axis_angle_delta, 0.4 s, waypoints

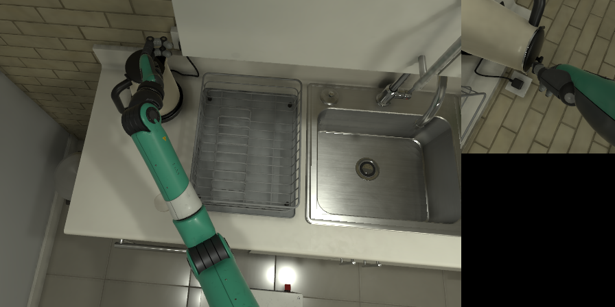R 863 296 283, 73 -63 -25, 63 77 -8, 0, tips 80 120 98, 33 91 125, 7 94 132. Camera 291 120 1127, 33 2 -94, 8 -100 1

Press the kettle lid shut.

position: -0.1 0.2 0.6; rotation: -0.95 0.29 -0.09 0.3; thumb: 0.7 -0.3 0.0; index: 0.0 0.9 0.4; middle: 0.0 1.1 0.5
